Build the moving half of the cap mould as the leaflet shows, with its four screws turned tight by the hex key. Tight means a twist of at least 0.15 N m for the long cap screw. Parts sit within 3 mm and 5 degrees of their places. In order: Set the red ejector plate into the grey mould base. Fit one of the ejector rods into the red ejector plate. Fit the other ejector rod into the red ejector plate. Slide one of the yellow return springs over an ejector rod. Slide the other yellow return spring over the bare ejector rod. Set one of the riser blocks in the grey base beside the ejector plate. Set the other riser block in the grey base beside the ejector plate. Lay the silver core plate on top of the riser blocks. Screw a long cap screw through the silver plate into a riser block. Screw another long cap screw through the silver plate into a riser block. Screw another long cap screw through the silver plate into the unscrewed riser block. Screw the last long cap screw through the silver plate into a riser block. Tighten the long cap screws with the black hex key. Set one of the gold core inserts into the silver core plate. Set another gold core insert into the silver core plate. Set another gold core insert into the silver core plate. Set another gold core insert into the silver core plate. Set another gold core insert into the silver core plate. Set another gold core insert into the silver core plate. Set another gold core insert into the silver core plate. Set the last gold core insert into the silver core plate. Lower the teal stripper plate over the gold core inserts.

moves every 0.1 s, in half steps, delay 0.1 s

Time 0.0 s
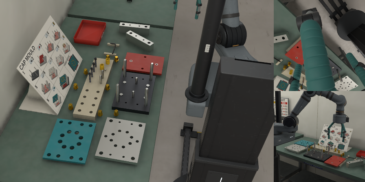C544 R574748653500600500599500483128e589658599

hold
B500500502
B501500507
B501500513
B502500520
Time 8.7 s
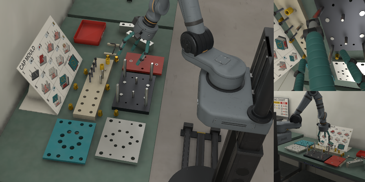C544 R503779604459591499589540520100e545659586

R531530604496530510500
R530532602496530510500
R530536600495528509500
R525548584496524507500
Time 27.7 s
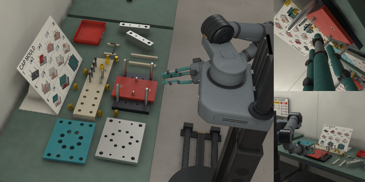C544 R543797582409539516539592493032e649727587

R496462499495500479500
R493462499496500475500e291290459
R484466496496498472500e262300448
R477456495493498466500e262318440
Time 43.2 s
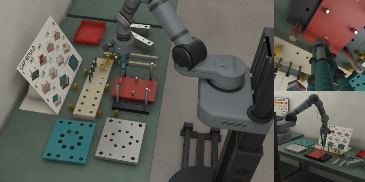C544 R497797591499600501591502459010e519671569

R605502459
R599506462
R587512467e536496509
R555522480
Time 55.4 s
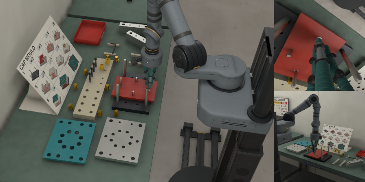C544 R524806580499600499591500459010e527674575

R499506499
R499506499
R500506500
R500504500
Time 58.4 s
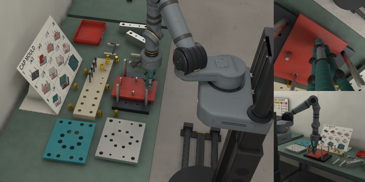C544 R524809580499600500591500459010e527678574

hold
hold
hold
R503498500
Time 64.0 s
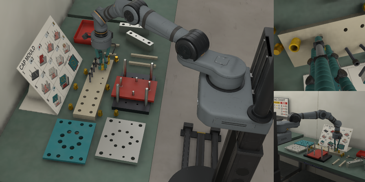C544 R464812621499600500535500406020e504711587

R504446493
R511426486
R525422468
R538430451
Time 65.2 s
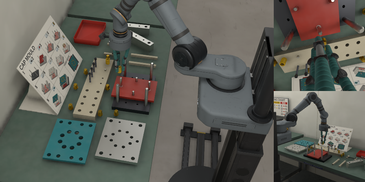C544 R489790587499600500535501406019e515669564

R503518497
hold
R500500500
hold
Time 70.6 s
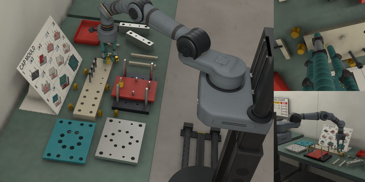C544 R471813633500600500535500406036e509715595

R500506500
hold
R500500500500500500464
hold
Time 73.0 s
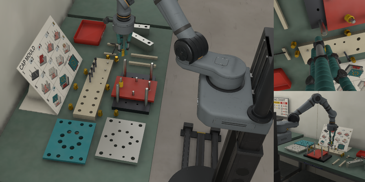C544 R495784609498600501535502406019e524667575

R581482423
R581484423
R580488424
R572506430
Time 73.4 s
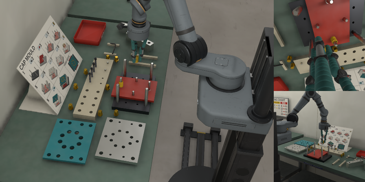C544 R512780593498600501535502406019e534657564

R563528439
R544552459497500497500e490520513
R525564477e478538526
R511556488e479540522
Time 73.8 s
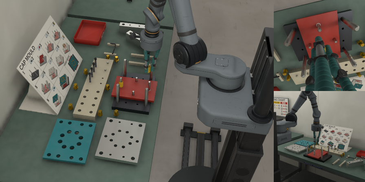C544 R524788581499600500535500406019e533660565

R504538496e486530512
R501520499
hold
hold
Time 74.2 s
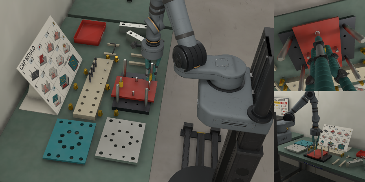C544 R524795580500600500535500406019e531664567

hold
R501508499
R501516499
R501518499e496518504
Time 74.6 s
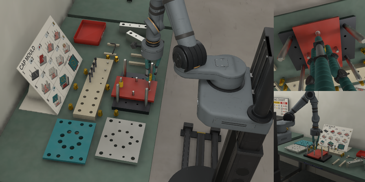C544 R524796580500600500535500406019e531666568

R500518500e497518500
R501518499e497518497
R501520501
R501530501
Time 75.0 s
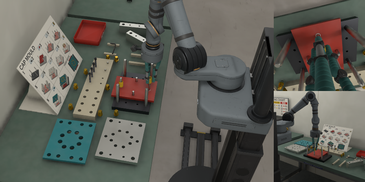C544 R525800580500600500535500406019e530670569

R500542500
R500544500
R500538500
R500528497
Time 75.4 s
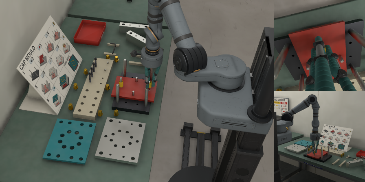C544 R525809580500600500535500406019e528678573

R501520499500500500513
Re489506520
R500502500
Re491500516
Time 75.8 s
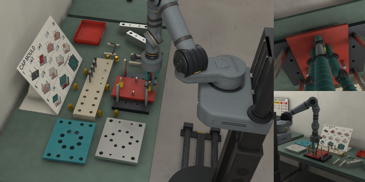C544 R525812580500600500535500406030e527680574

hold
hold
Re493500510
Re493500510
Re493500510
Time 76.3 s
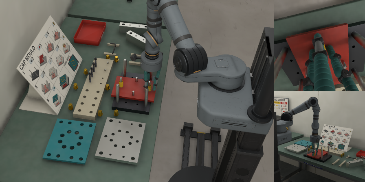C544 R525812580500600500535500406033e527680574

Re493500510
Re493500510
R500498500
R500486500
R500470500
R500444500e524458448
R500422500e533440430
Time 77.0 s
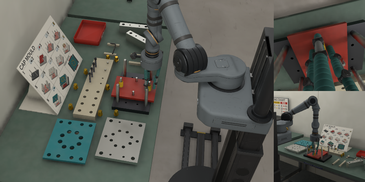C544 R525808580500600500535500406033e530675569

R501408499e532434434
R501414499e526436450
R501436501
R501460501
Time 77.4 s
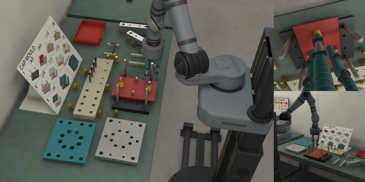C544 R525789580500600501535501406033e536662557

R500482500
R499494499500500500500
hold
hold
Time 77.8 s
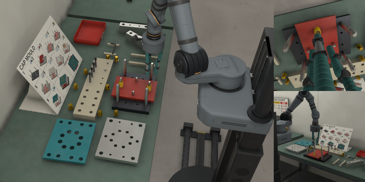C544 R525785580500600500535500406033e536660555

hold
hold
B500497500
B500488500
B500476500
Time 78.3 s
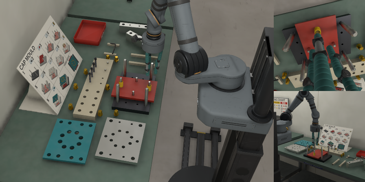C544 R525785581500600501535501406033e537660557

B499463500
R502502507 B499453500
B500444500
B500439500
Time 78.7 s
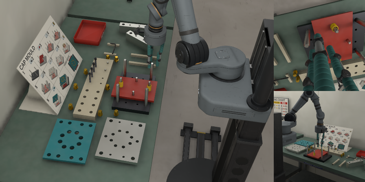C544 R528786600500600501535501406033e540660576

B500436500
B499437500
B499439500
B500445500
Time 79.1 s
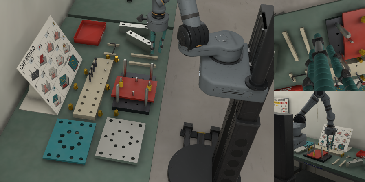C544 R533786628500600500535500406033e544660603

B500453500
B500464500
B500476500
B500489500
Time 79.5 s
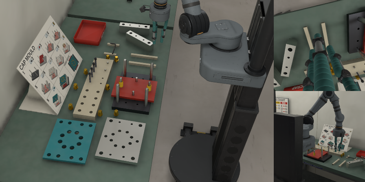C544 R535786645500600500535500406033e547660619

hold
hold
hold
hold
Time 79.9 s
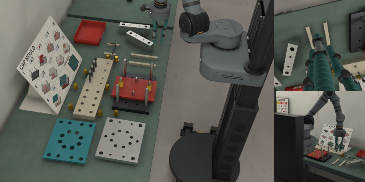C544 R535786644500600500535500406033e547660619

hold
hold
hold
R499488501
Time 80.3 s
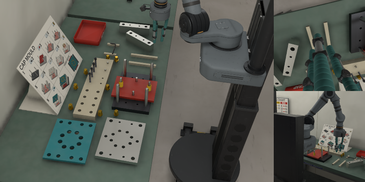C544 R535786644500600500535500406032e547660620

R497478509500500500536
R487480531
R475490556
R462502577500502500500
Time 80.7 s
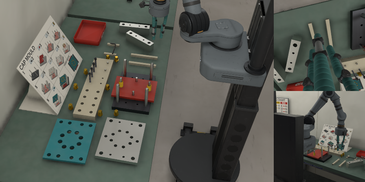C544 R533782651500600500535500406033e547660621

R458510587
R459514590500502500500
R460514589
R460520589
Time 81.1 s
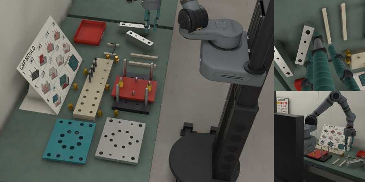C544 R524784670501600500534499406049e541667635

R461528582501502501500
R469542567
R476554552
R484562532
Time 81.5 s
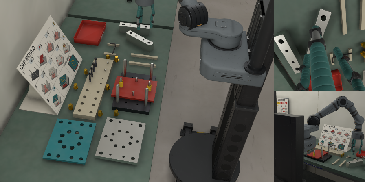C544 R517793685501600499533499406068e536679648

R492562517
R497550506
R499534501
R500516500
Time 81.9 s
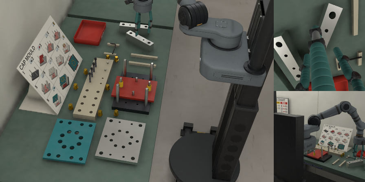C544 R516803687501600500533500406069e534687652

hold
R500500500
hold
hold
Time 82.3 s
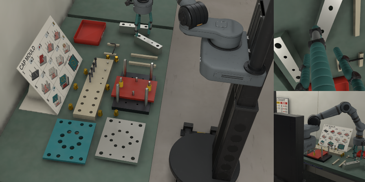C544 R516804687500600500533500406068e534687652

R500494500
R501484499
R515480490499502501500
R532482481
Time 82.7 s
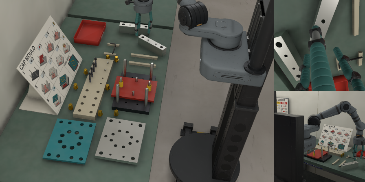C544 R517802686500600500532500405068e536685651

R543492475
R546508475500502500500
R533518479500502500500
R515520490
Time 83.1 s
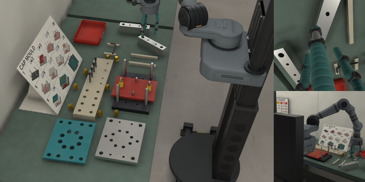C544 R526802681499600500531501405069e540681650

R503514497
hold
R500502500
hold
hold
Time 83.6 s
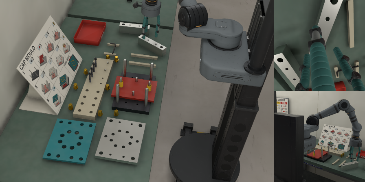C544 R526804681499600500531500405069e540683650

R503494500
R506484497
R520484491
R535492481
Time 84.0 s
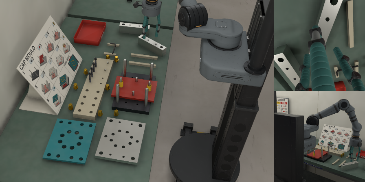C544 R527803681499600500531500405069e541681649

R533506482
R520514491
R508514497
R501508499
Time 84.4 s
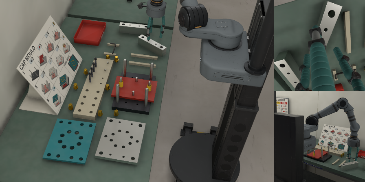C544 R533804677499600500531500405069e544680649

hold
hold
R500508500
R499520501500498500500
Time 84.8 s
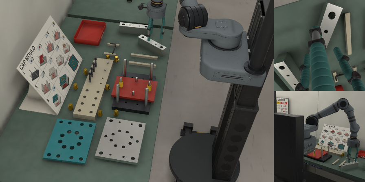C544 R533804677499600500531500405069e544681649

R499536501
R499546499
R500548500501500499500
R500542500501500499493
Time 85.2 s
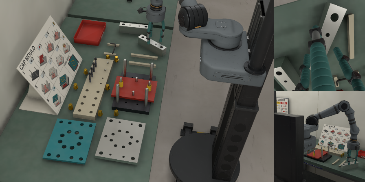C544 R533813677500600500532500405069e542688653

R499526499
R499510499
R500502497
hold
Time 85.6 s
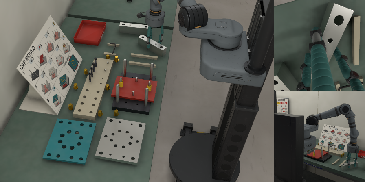C544 R533817677500600500532500405062e541691654

hold
R499500501500500500460
R499500501500500500460
R500500500500500500460
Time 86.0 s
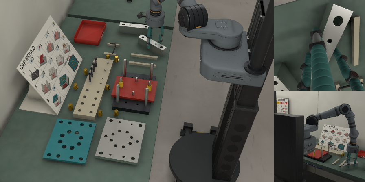C544 R533817677500600500532500405055e541691654

R501500499500500500460
R501500499500500500490
R501500499500500500490
R501500499500500500490
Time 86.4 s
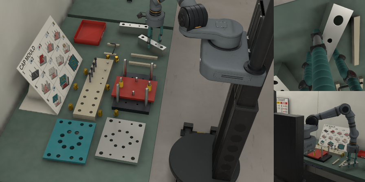C544 R533817677500600500532500405052e541691654

R501492499
R501480499
R499458501
R499438501
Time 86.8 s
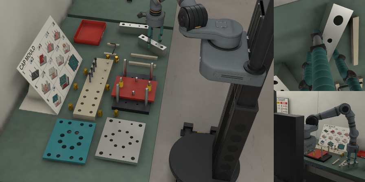C544 R533815677500600500532500405052e542687652

R498420496500498500500
R497414486
R492418468500496500500
R487430449500494500500
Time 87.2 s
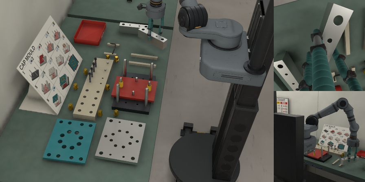C544 R532799675500600501533501406052e543674643

R484442433499490499500
R482454420497488500500
R479466414497488500500
R478472410499488499500
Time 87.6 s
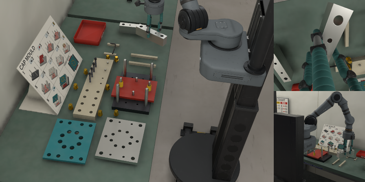C544 R528788660500600501540501408052e543665628

R478474407499488499500
R479476409499488501500
R481476407499488501500
R479474409499488499500
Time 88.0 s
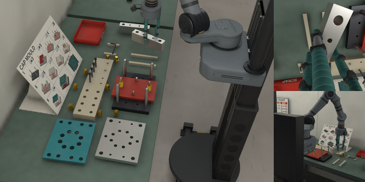C544 R523784640500600501548501412052e541660612

R478474407499486499500
R478474407500486500500
R479474406499488501500
R481474407497488500500
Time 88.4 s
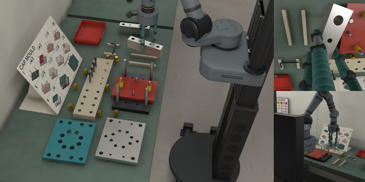C544 R518779620500600501557501418052e542655596

R479476409497488500500
R478476410499488499500
R478474407500488500500
R478474407499486501500
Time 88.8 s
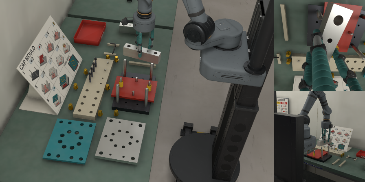C544 R513775601501600501564500423052e544653581

R479474409499486501500
R479474409499488501500
R478476410499488501500
R478482410497488500500
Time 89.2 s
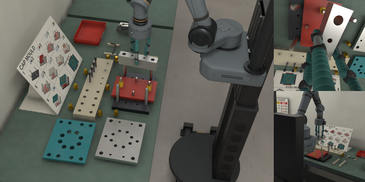C544 R509770581500600501571500429052e546652569

R479502417497488500500
R484524430499490501500
R490542455499494501500
R497546477500496500500
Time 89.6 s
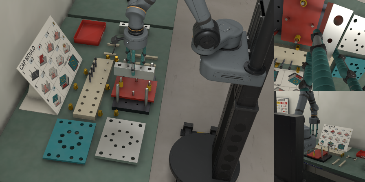C544 R504773564500600501576500435052e542656561

R500538494
R501522501
R500508503
hold
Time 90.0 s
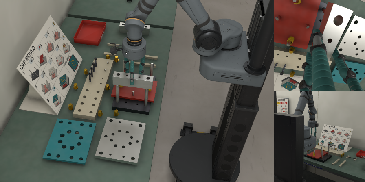C544 R504781563500600501577500436052e537659561

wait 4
R501494501
hold
hold
R503496500
